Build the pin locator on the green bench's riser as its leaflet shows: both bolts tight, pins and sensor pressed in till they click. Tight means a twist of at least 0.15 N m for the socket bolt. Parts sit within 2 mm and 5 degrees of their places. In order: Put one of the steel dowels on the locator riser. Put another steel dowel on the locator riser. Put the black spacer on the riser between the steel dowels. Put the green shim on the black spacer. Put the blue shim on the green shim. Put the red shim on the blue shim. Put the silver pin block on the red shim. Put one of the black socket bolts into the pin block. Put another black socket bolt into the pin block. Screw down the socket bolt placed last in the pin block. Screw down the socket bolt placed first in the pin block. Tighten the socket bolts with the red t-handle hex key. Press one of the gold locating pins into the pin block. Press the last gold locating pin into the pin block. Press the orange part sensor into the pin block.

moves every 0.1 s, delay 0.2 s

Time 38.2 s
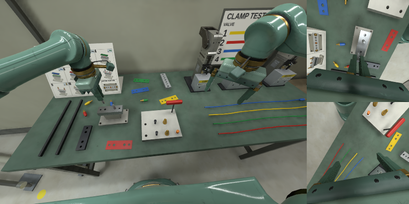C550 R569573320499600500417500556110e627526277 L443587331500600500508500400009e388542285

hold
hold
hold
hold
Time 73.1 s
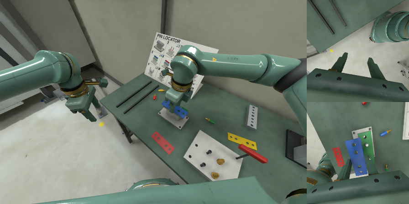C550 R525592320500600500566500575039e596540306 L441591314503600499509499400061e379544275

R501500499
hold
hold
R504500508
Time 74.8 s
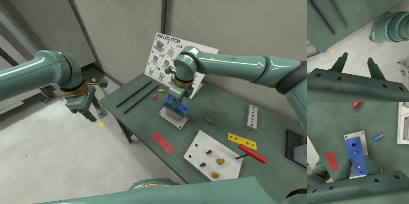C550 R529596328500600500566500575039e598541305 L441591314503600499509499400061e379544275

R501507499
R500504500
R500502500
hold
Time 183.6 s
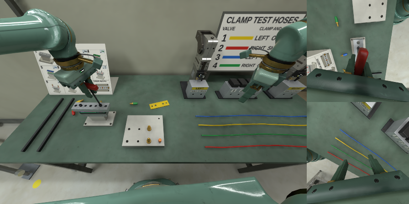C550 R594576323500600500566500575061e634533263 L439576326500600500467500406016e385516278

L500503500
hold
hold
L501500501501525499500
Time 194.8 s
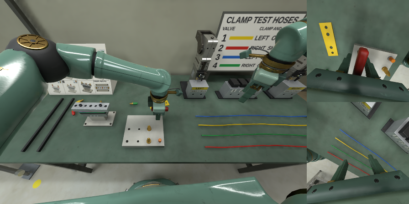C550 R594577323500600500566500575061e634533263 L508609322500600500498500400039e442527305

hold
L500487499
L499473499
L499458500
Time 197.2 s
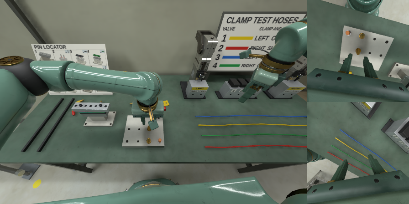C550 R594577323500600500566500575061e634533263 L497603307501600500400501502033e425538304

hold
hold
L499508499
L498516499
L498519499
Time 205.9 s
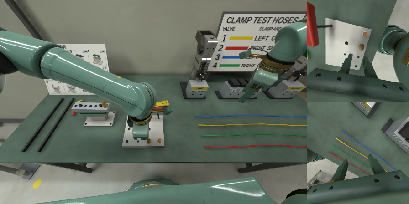C550 R594577323500600500566500575061e634533263 L494603293499600500498500400033e429520303

L501500499
hold
L500501500
L500508500
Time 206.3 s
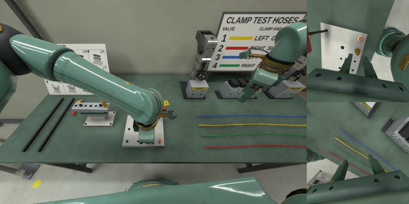C550 R594577323500600500566500575061e634533263 L497604292500600500498500400033e431521303

L500516501
L500519500
L500518500
L500517500
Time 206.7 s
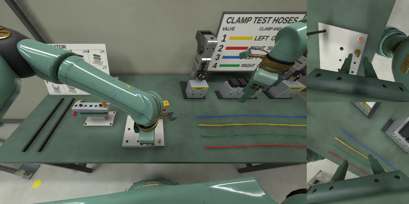C550 R594577323500600500566500575061e634533263 L497608292500600500498500400033e431524304

L500515500
L500509499
hold
hold
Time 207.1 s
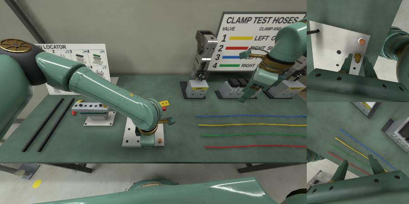C550 R594577323500600500566500575061e634533263 L497616292500600500498500400033e432530305

L500499500500500500467
hold
hold
L500500499
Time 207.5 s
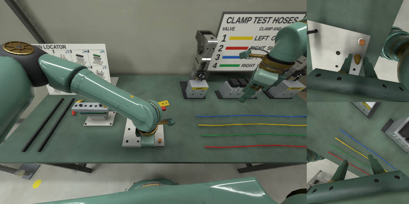C550 R594577323500600500566500575061e634533263 L497616292500600500498500400015e432530305

hold
hold
L500487499
L498473500
L492462503
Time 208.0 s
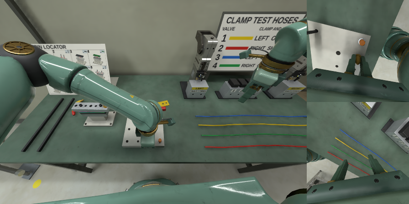C550 R594577323500600500566500575061e634533263 L497616292500600500498500400015e432530304

L484459507
L469466513500500500500
L455477519
L447483522
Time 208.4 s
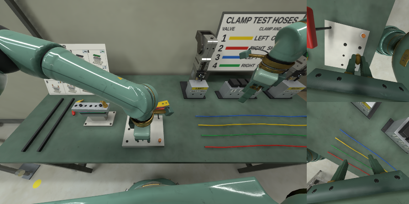C550 R594577323500600500566500575061e634533263 L489599295500600501498501400015e422517300

L444485523
L443486524
L444487524
L444487524
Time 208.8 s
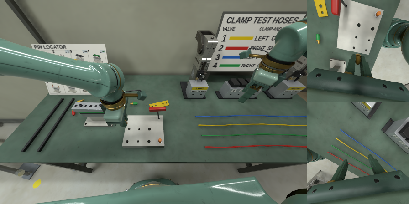C550 R594577323500600500566500575061e634533263 L467592306501600500498500400015e398516290

L443486524
L443486524
L443486524
L443486524
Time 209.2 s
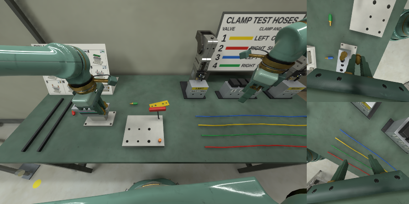C550 R594577323500600500566500575061e634533263 L446587315501600500498500400015e386517280

L444487524500500501500
L449491522
L455497519
L471507511
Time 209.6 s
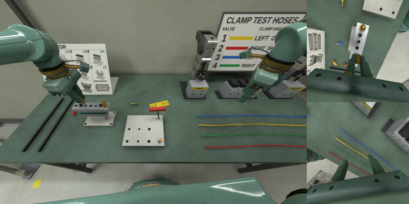C550 R594577323500600500566500575061e634533263 L423581326501600500498500400015e377520270

L487513505
L496510501
hold
hold
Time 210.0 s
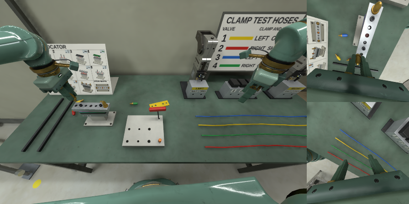C550 R594577323500600500566500575061e634533263 L413584330500600500498500400015e375523268

L500500500
L500501499
L500503493
L499505488
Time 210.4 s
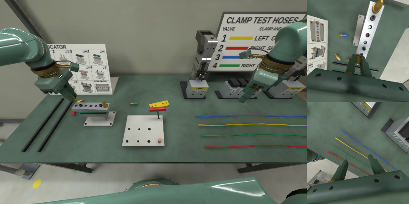C550 R594577323500600500566500575061e634533263 L413585330500600500498500400015e375523268

L499506490
L500506496499500500500
L500506499
L500505500
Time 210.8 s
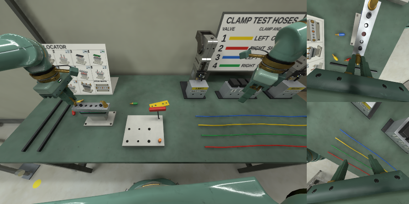C550 R594577323500600500566500575061e634533263 L412587327500600500498500400015e373525266

hold
L500501500
hold
hold
L500505500
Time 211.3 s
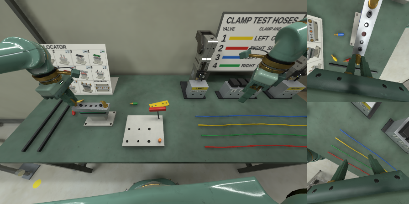C550 R594577323500600500566500575061e634533263 L412589327500600500498500400015e373525266

L500509500
L500510500
L500509500
L500510500
L500511500
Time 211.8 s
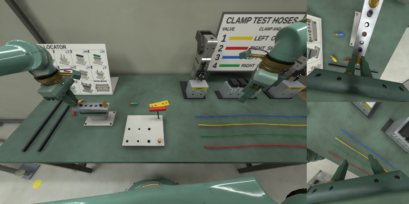C550 R594577323500600500566500575061e634533264 L412590327500600500498500400015e373526267

L500509500
hold
hold
L500504500
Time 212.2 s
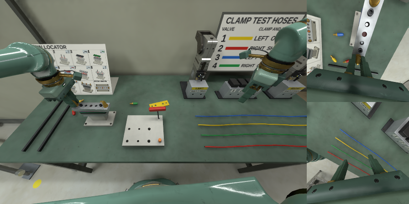C550 R594577323500600500566500575061e634533264 L412592327500600500498500400015e373527267

L500499500
L500498500
hold
hold
hold
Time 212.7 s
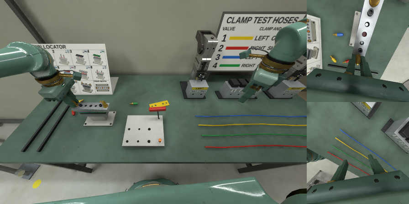C550 R594577323500600500566500575061e634533263 L412591327500600499498499400015e373527266

L500499500500500500518
hold
hold
hold
hold
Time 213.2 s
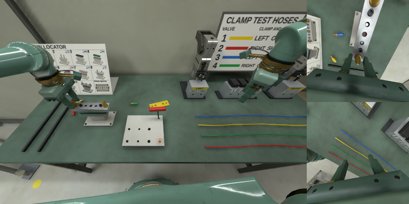C550 R594577323500600500566500575061e634533263 L412591327500600500498500400033e373527266

hold
L500486499e500490499
L501472499
L504461499
L509459497
L523475492
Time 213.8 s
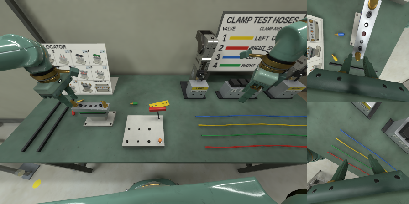C550 R594576323500600500566500575061e634533263 L412583326500600500498500400033e374521265

L537495487500500500500
L547510484
L553518482
L555521480
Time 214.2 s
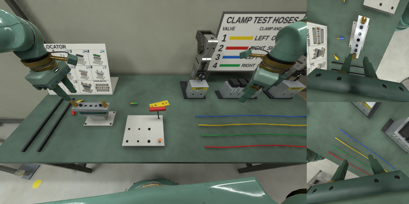C550 R594576323500600500566500575061e634533263 L422575323500600500498500400033e376517267

L555521480
L556521480e529497531
L556521481e533497532
L555521481e537499532
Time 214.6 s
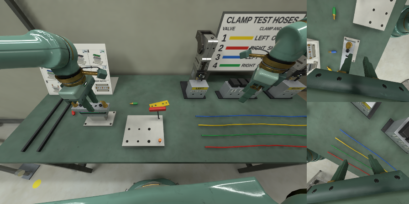C550 R594576323500600500566500575061e634533263 L447584314499600500498500400033e387515281

L555521481
L556522480
L556521481
L556521481
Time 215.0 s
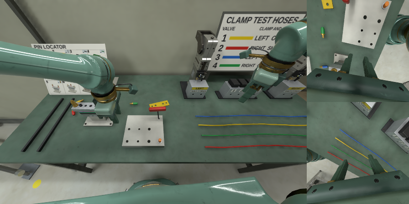C550 R594577323500600500566500575061e634533263 L471593305499600500498500400033e406516294

L556521481
L554520481
L550519483501500499500
L539515486
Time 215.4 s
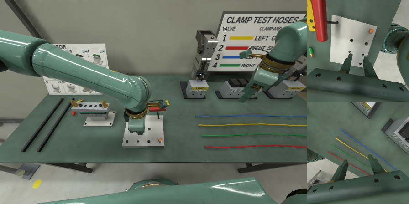C550 R594577323500600500566500575061e634533263 L494603297499600499498499400033e431520303

L527510491
L514505495
hold
hold
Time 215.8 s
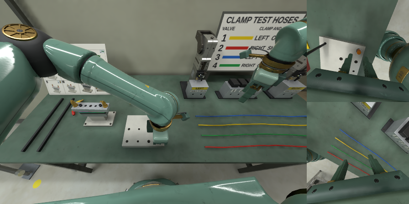C550 R594577323500600500566500575061e634533263 L508608292499600500498500400033e443523304

hold
L500508500
L499515500
L499517500
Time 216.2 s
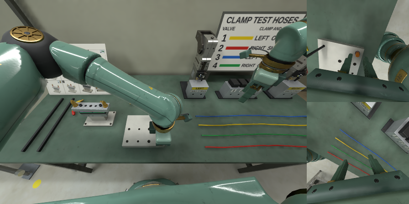C550 R594577323500600500566500575061e634533263 L509609291500600500498500400033e444525304

L500514500500500499500
L500509500
hold
hold
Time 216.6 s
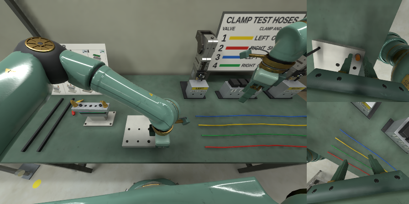C550 R594577323500600500566500575061e634533263 L509616291501600500498500400033e445529305

L500499499500500500467
hold
hold
hold
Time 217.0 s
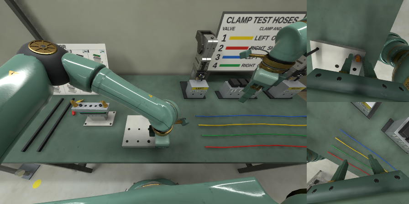C550 R594577323500600500566500575061e634533263 L509616292501600500498500400016e445529305

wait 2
L499487500
L497474501
L485468507
L472467513
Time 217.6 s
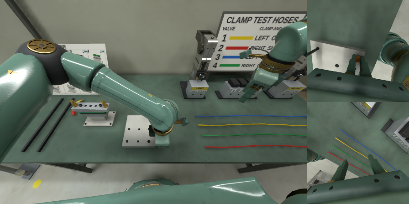C550 R594577323500600500566500575061e634533263 L509614291501600500498500400013e444528304

L459469518
L452472521
L449475523
L449475524
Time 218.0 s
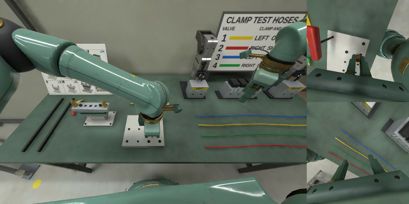C550 R594577323500600500566500575061e634533263 L496599298501600500498500400013e425516301

L449475523
L449475523
L448475523
L448475523
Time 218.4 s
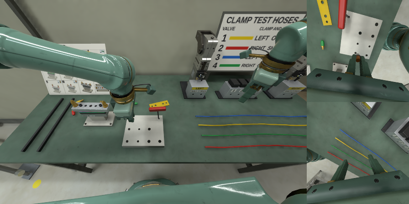C550 R594577323500600500566500575061e634533263 L477589307501600500498500400013e408513294

L448475523
L448475524
L451478523
L453482521
